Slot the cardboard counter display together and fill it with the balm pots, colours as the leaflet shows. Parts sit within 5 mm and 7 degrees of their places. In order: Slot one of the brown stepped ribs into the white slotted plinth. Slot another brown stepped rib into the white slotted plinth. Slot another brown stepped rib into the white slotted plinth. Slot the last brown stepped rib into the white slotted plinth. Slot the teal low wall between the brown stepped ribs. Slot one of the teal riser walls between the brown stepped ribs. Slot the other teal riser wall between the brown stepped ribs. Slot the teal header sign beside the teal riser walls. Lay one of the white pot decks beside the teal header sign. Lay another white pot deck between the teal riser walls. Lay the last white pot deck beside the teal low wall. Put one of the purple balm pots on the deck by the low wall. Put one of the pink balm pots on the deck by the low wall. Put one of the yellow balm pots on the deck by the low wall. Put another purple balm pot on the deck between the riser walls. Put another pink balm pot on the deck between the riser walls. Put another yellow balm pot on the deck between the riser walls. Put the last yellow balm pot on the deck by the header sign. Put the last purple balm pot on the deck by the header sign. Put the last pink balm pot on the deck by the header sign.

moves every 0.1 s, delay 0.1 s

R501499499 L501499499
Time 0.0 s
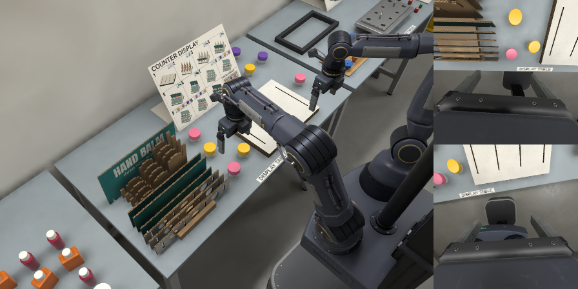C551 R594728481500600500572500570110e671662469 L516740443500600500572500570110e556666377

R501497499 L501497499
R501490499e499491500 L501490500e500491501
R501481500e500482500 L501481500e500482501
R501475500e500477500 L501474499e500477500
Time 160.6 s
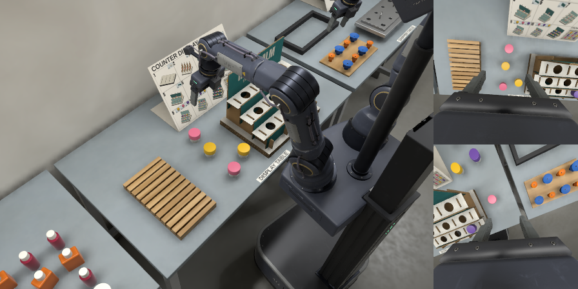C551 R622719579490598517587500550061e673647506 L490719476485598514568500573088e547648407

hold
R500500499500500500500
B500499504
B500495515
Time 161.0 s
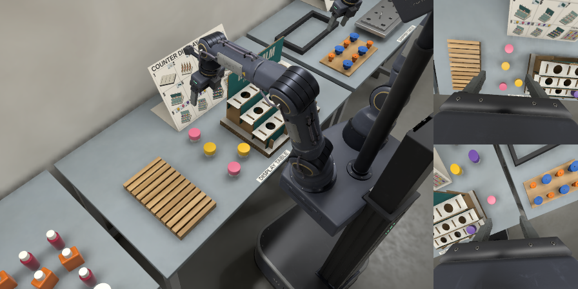C551 R622719579490598517587500550061e672647507 L490719475485598514568500573088e547648407

R501499499 B500490531
B500485546
B500480559
B500477567
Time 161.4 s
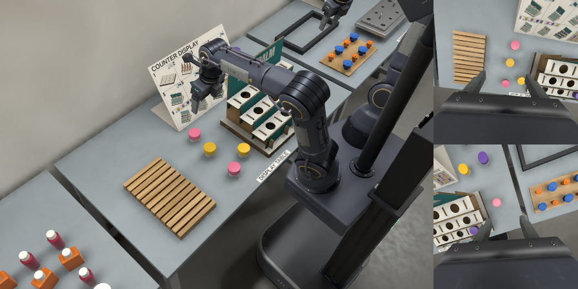C551 R609719582488598516580500560061e669647515 L491719462484598512559500581088e556648402

B500476573
B500477572
B500478568
B500481559
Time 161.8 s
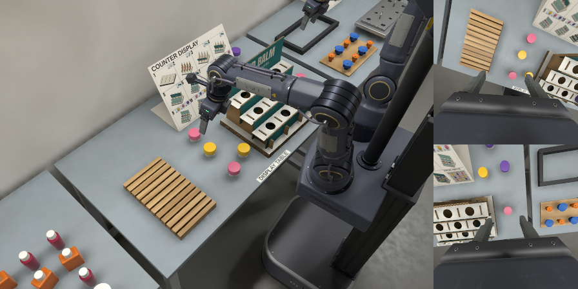C551 R589719582485598513567500575061e660647529 L497719442482598508541500591088e573648395

B499484549
B499490533
B500495517
hold
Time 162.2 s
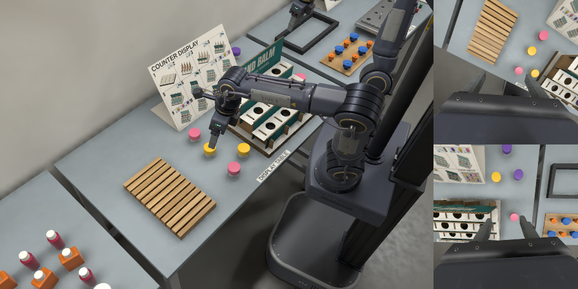C551 R578719581484598512558500581061e654647535 L502719431481598507532500595088e582648393

hold
hold
hold
L505513504499503499484
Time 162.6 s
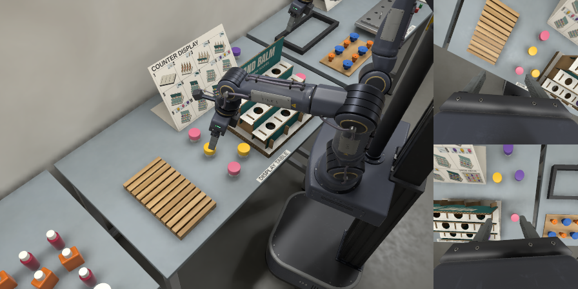C551 R578719581484598512558500581061e654647535 L502719431481598506532500595088e582648393

L509527509499506498500
L513540513498509496500
L516546515497510496500
L517549516497510495500
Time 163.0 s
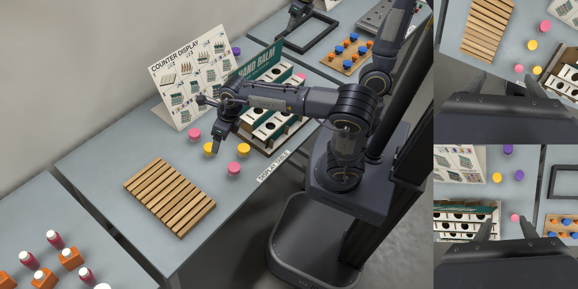C551 R578719581484598512558500581061e654647535 L506734436486599505542501591072e577649394

L517550517497511495500
L516549516498511495500
L517549516498511496500
L517548516497510496500
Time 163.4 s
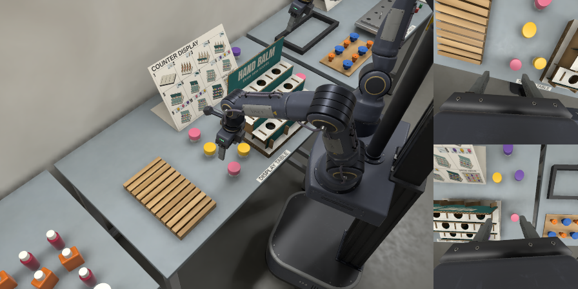C551 R578719581484598512558500581061e654647535 L512755443494600503556501583072e565653398

L516547516497510496500
L513539513498509496500
L510530509499507497500
L506516505
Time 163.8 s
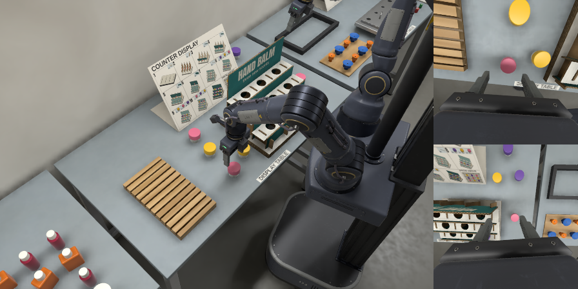C551 R578719581484598512558500581061e655647535 L517772449500600500566500575072e552659404

L503505502500501500500
hold
hold
L500509499
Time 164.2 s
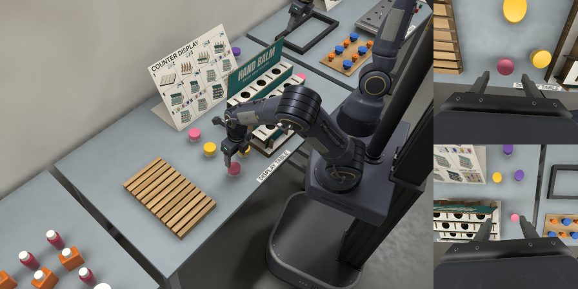C551 R578719581484598512558500581061e655647535 L518773450500600500567500575072e551660405

L500520499
L501527500
L501527500
L501523500e484513505
